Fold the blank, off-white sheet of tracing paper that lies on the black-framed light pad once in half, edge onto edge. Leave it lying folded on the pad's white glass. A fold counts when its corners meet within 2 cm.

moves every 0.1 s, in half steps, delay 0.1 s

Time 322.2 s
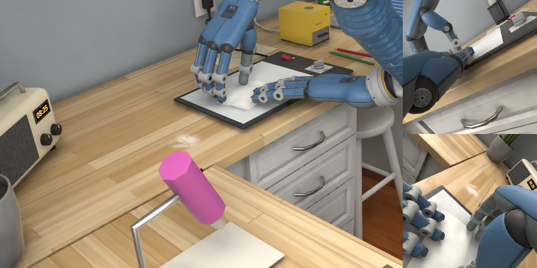C528 R501643580493600503437498422083t526519697i537633699m507622700r478622694e595490622 L551673554464590523574543448045t593335619i547271654m508256662r469269655e556548456

R504510502i500506500m500505500
R504512502502498499500t501493500i500509500m500507500r500507500
Ri500497500
R505512504500498500500t501492500i500497500m500506500r500506500
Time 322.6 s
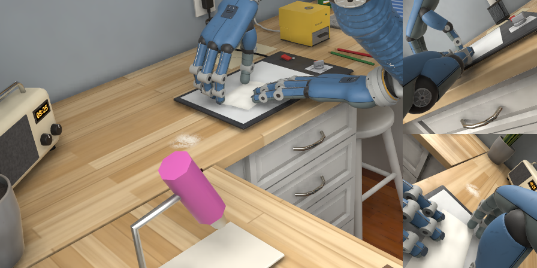C528 R501643580493600503438498422095t526513697i537639699m507628700r478629694e594490622 L551673554464590523574543448045t593335619i547271654m508256662r469269655e556548456

Rt500496500i500496500m500504500r500504500
R505512504503498500500t500494500i500499500m500506500r500506500
Rt500495501i500499501
Rt500494500i500502501m500506500r500505500
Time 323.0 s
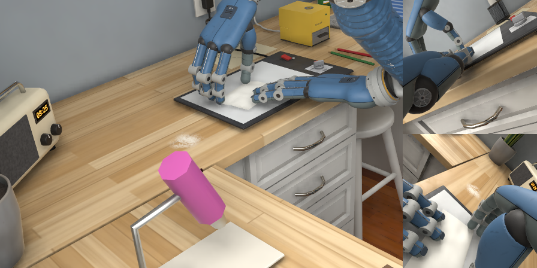C528 R501643579493600503439498421102t527509697i537638699m507634700r478635694e594490621 L551673554464590523574543448045t593335619i547271654m508256662r469269655e556548456

Rt500497500
Rt500496500i501505500m500505500r500505500
R505512504502500499500t500498500i501505500m500503500
Rt500497500i501507500m500504500r500504500
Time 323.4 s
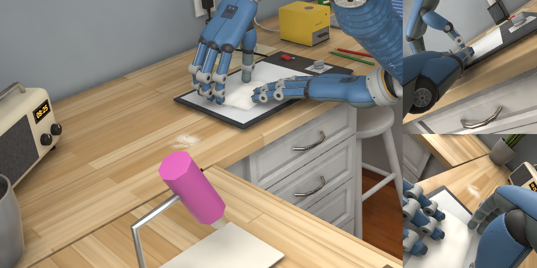C528 R501643580493600502439497421110t526504697i536639700m507640700r478640694e594490622 L551673554464590523574543448045t593335619i547271654m508256662r469269655e556548456

R505514504t500497500i501508500m500502500
Ri501509500
R505512504t500498500i501508499
Ri501505499
